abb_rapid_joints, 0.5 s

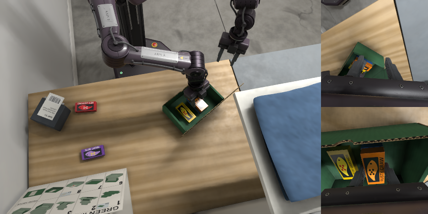R joints 86 34 -98 80 -69 -14 139, 609 -184 41, 28 -2 -96, 8 100 0, 43. L joints 106 15 -106 75 -65 19 91, 587 -7 172, 12 -27 -96, 90 44 -1, 51. Torso joints 753. Base. Camera 753 -583 1054, -23 24 -94, 71 71 1
T_ROB_R: MoveAbsJ [85.8,34.3,-97.9,79.8,-68.7,-14.1,139.0], vmax, fine, tool0;
T_ROB_R: g_MoveTo 42.8;
T_ROB_L: MoveAbsJ [106.1,15.1,-105.7,75.2,-65.1,19.1,90.8], vmax, fine, tool0;
T_ROB_L: g_MoveTo 50.5;
Set_torso [752.5];
Set_base [0.0,0.0,0.0];

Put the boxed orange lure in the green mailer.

T_ROB_R: MoveAbsJ [85.8,34.2,-97.9,79.7,-68.7,-14.0,138.9], vmax, fine, tool0;
T_ROB_R: g_MoveTo 68.9;
Set_base [0.0,-0.2,0.0];
